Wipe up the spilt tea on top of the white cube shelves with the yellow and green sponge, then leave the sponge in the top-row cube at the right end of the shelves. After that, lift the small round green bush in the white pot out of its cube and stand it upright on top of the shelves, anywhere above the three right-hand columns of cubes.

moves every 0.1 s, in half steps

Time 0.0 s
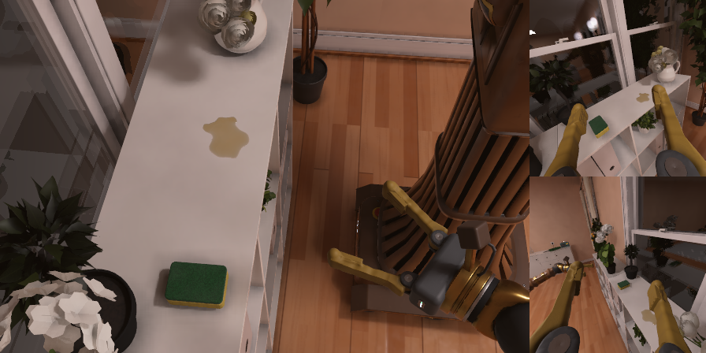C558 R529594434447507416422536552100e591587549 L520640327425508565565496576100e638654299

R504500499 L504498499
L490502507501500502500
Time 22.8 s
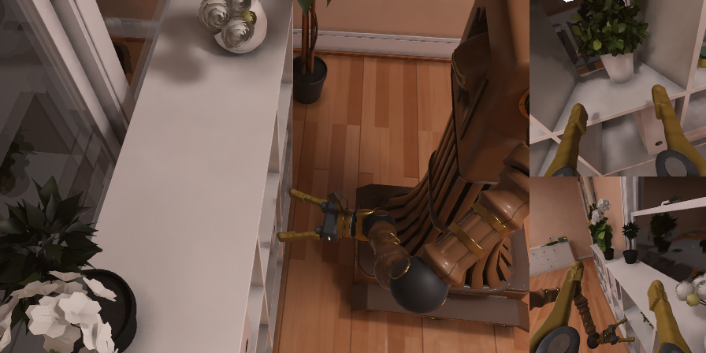C558 R529635434447507416422536552100e591629550 L497768395405516525526500597100e556704328

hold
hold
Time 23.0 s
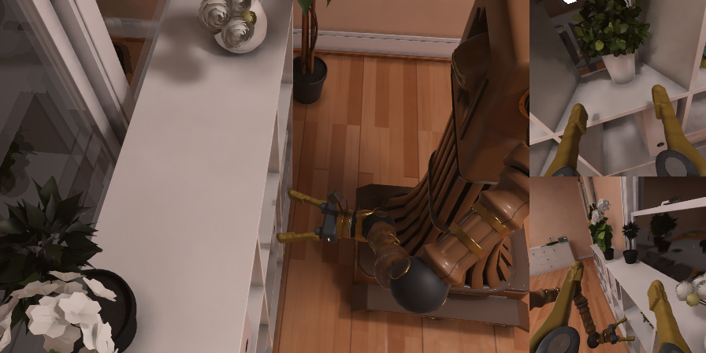C558 R529635434447507416422536552100e591629549 L497768395404516525525500597100e556704328

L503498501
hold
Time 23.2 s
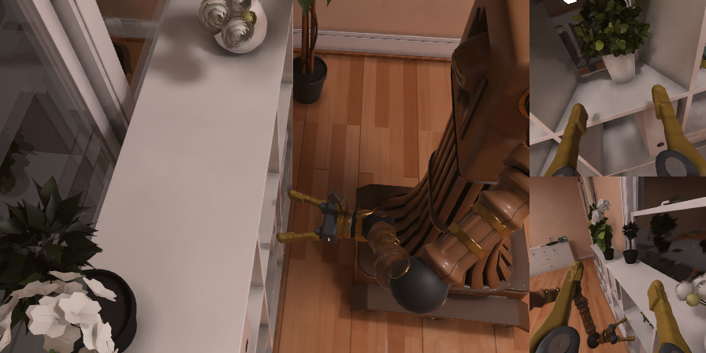C558 R529635434447507416422536552100e591629549 L497768395404516525525500597100e556704328

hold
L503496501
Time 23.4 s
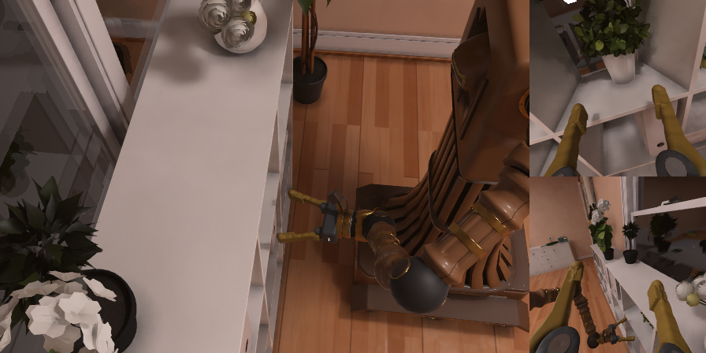C558 R529635434447507416422536552100e591629549 L497768395404516525525500597100e556704328

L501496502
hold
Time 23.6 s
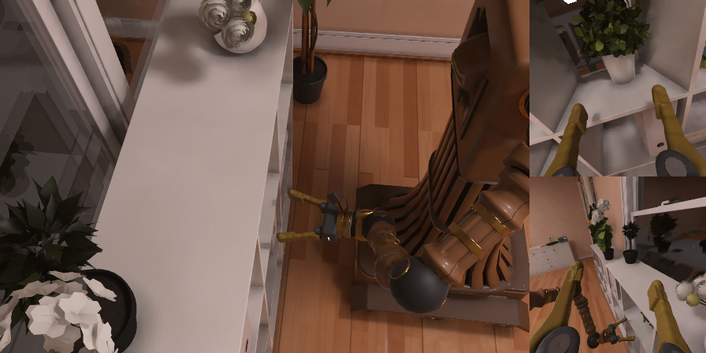C558 R529635434447507416422536552100e591629549 L497767395404516525525500597100e556704328

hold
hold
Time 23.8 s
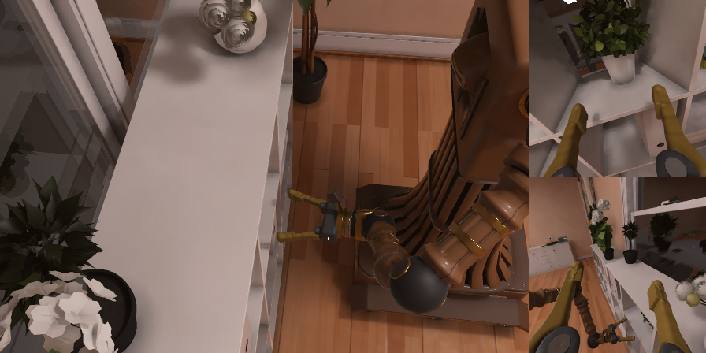C558 R529635434447507416422536552100e591629549 L497767395404516525525500597100e556704328

L478498510501498504500
L456500521503498508500
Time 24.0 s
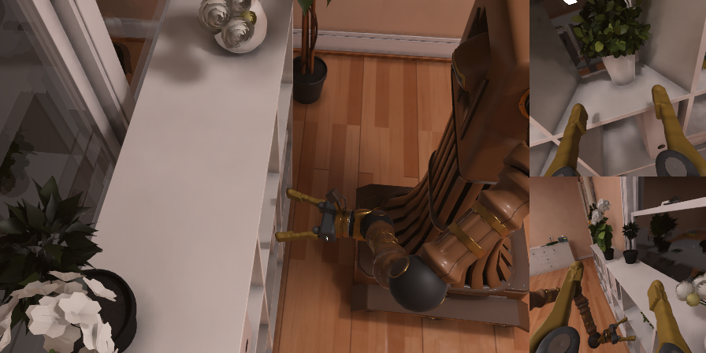C558 R529635434447507416422536552100e591629549 L495767396404514524525500597100e555704329

L434500531502498511500
L425500532502498511500
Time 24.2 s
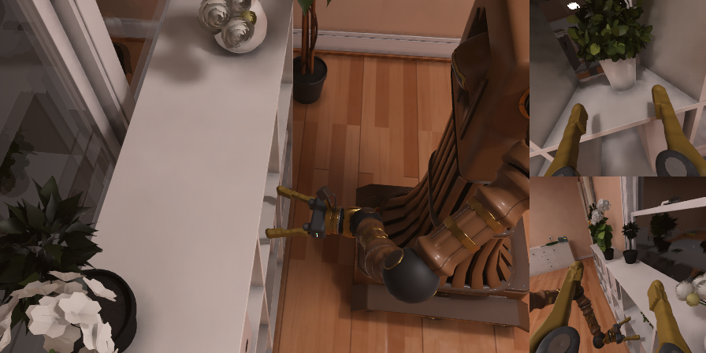C558 R529635434447507416422536552100e591629549 L489768398403511524524500597100e554706333

L421498533502498511500
L422498532502498511500
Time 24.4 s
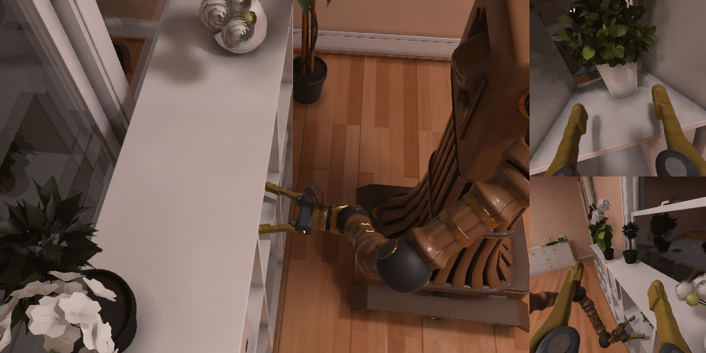C558 R529635434447507416422536552100e591629549 L481768401403507523523500597100e552707338

L424498531502498511500
L429498527503498508500
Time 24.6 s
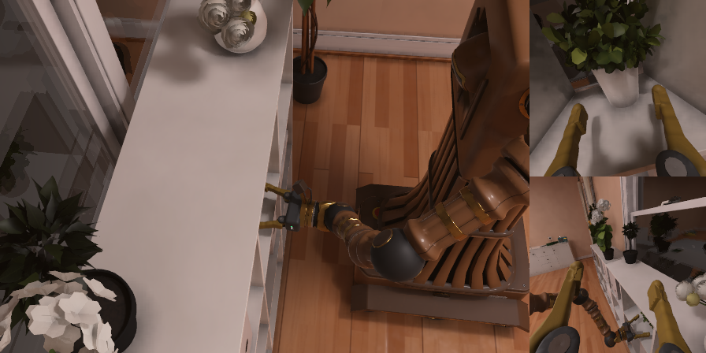C558 R529635434447507416422536552100e591629549 L476768403403504523523500597100e550708343

L440500522502498506500
L449498518
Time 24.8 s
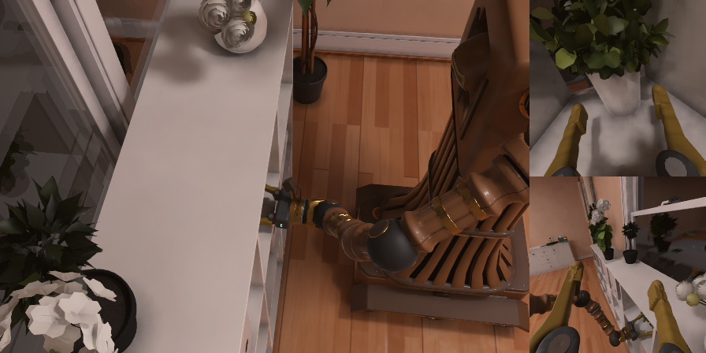C558 R529635434447507416422536552100e591629549 L469768406403502522522500597100e549709348

L454498515
L455498512
